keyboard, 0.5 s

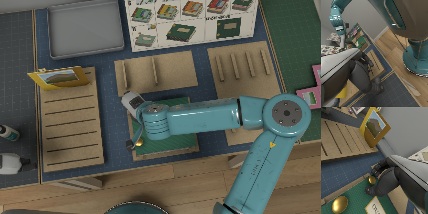R -77 920 266, 0 100 0, -56 0 83, 43, tips 15 18 124, 23 76 125, 6 76 125. L -386 885 93, 0 100 0, -99 0 -15, 23, tips 16 -20 106, 17 -73 107, 6 -44 74. Base. Camera 979, 0 95 30, 100 0 0

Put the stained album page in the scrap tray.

R> r17 e2 x1
